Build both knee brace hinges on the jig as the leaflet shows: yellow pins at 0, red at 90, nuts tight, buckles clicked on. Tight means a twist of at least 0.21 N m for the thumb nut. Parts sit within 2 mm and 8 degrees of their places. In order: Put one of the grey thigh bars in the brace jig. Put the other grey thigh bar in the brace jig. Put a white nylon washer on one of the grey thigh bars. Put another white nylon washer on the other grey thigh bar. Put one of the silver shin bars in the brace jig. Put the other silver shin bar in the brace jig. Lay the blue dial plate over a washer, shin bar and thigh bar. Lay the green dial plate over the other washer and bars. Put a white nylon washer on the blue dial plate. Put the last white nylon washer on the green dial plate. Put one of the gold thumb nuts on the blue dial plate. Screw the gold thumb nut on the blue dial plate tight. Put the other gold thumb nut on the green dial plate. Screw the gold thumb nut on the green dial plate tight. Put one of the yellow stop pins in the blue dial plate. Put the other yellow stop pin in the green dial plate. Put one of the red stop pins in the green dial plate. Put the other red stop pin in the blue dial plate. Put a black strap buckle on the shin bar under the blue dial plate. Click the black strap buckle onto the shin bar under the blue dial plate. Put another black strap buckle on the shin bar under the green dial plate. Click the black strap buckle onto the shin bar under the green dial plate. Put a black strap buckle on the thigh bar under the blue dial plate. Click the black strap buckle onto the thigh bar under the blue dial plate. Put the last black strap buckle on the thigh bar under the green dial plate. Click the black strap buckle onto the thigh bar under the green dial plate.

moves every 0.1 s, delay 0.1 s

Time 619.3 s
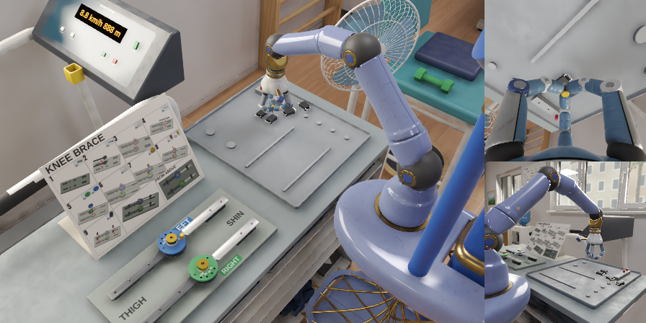C546 R526762563499600500405499532007t500489632i509505632m489506632e575666506

R490499457500485500500
R491498456499485500500
R491497458499485500500
R490496459499485500500
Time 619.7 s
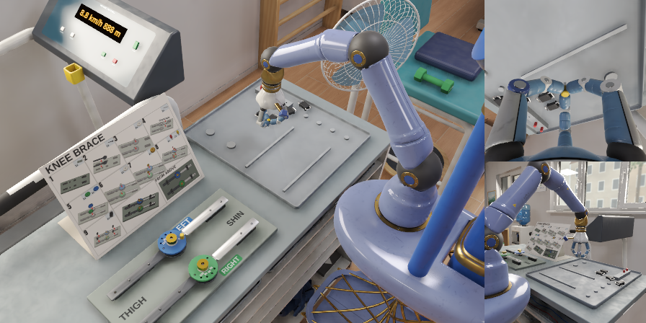C546 R522762544500600501400500509007t500489632i509505632m489506632e576660496

R490495458499485499500
R490495457499485499500
R489497457500484500500
R489498458500485500500
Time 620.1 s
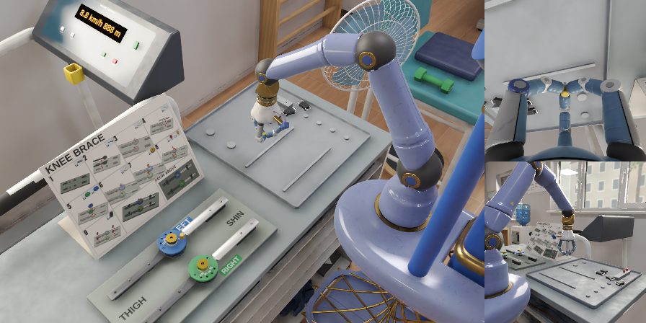C546 R517760526500600500401500486007t500489632i509505632m489506632e577655488

R490499458499485500500
R490500458499485500500
R488499459499486500500
R487498461500486500500t500503498i494498497m507496495
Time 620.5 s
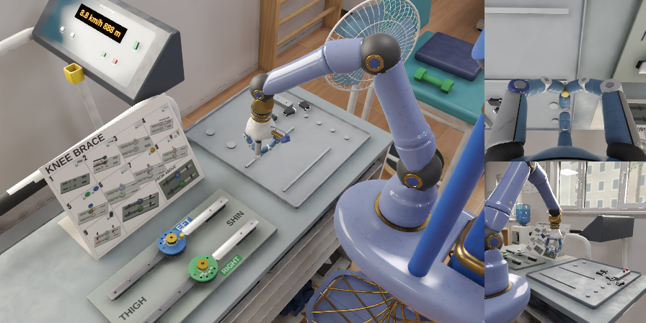C546 R513759507500600500407500464007t500489632i509505632m489506632e577653482

R486499463500487500500
R485500464499488500500
R484501464499488500500
R484501464500488500500
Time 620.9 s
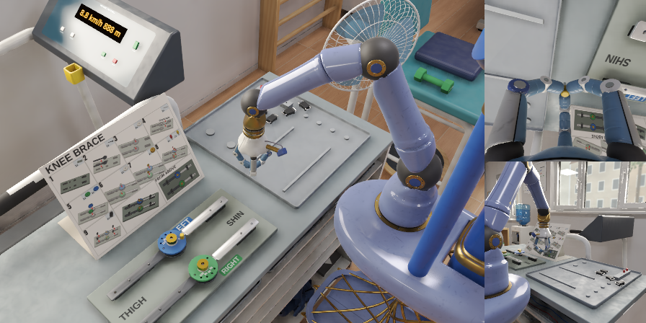C546 R506759490500600500416500446007t500489632i509505632m489506632e575653478

R485501465500488500500
R485502465499488500500
R485501465499488500500
R485500464500487500500
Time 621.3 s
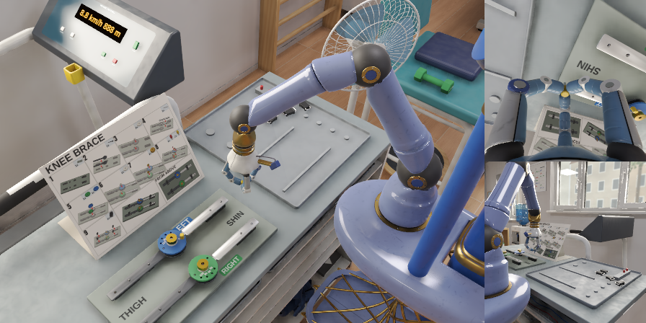C546 R499760474500600500427500431007t500489632i509505632m489506632e570656474

R485500464500487501500
R484500464500488501500
R483500465500488500500
R484501465499488500500
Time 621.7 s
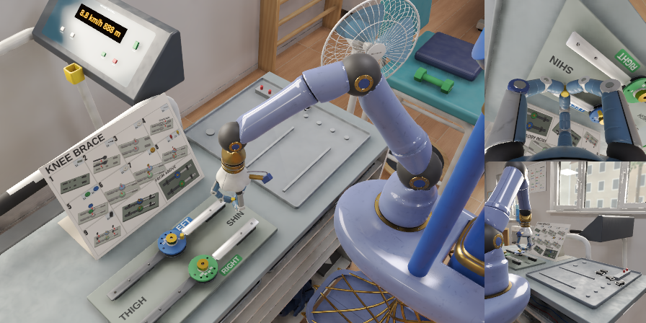C546 R493760458500600500442500419007t500489632i509505632m489506632e564659469

R484501465499488501500
R484500465500488501500
R484501465500488500500
R485503467500489500500
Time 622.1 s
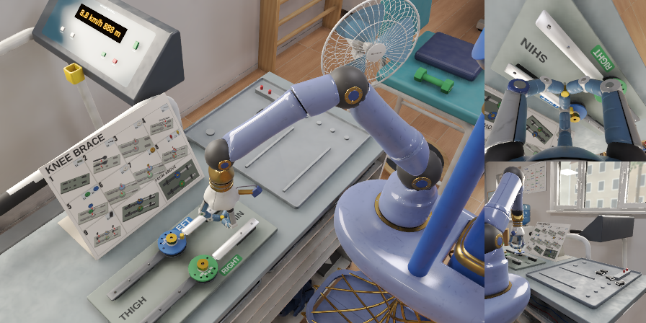C546 R485760443500600500458500409007t500489632i509505632m489506632e557664464

R488505472500491501500
R490506476500493501500
R491507482499496501500i495497496m507497495
R492509487
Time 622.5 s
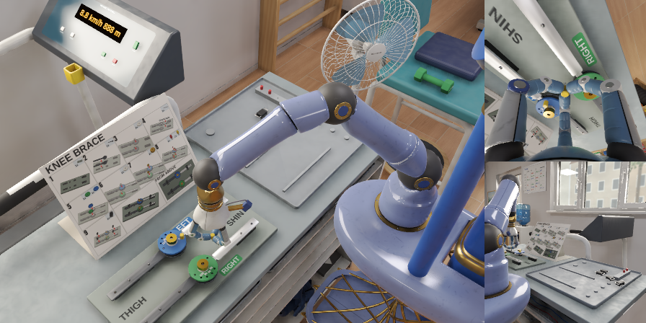C546 R480762430501600500471501404007t500489632i509505632m489506632e551671458

R494509490
R495508491
R496506493
R497505495
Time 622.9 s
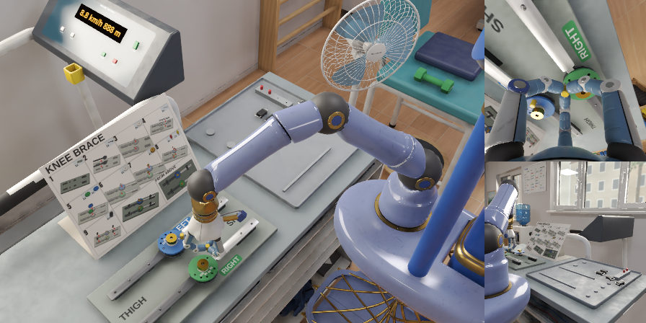C546 R477766425500600500472500404007t500489632i510505632m489506631e548675456

hold
R499500500
hold
hold
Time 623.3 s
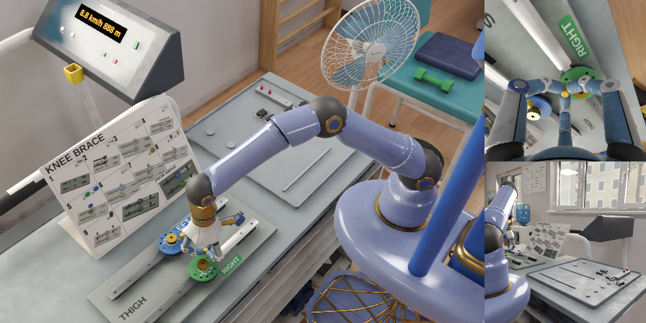C546 R476767423500600500472500404007t500489632i510505632m489506631e547677455

hold
R500500500
R500501499
R501502499
R502503500
R502502500
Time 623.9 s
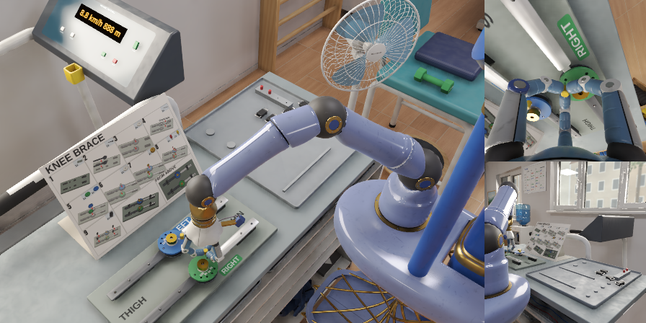C546 R476768423500600500472500404007t500489632i510505632m489506631e547677455

R502502500
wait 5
R500500500
hold
R500501500
